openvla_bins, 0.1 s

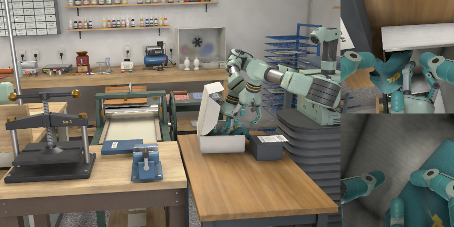R 239 87 1754, -29 92 26, 96 28 8, 35, tips 0 -26 147, 22 13 147, -22 13 146. L 311 22 1572, -12 80 59, -87 20 -45, 60, tips 0 38 147, 33 -19 147, -33 -19 147. Base. Camera 622, -3 -96 -27

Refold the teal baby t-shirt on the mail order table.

129 129 128 128 129 126 63 128 128 128 128 128 128 128 128 128 128 128 128 128 128 128 107 128 128 128 128 128 128 128 128 128 128 128 128
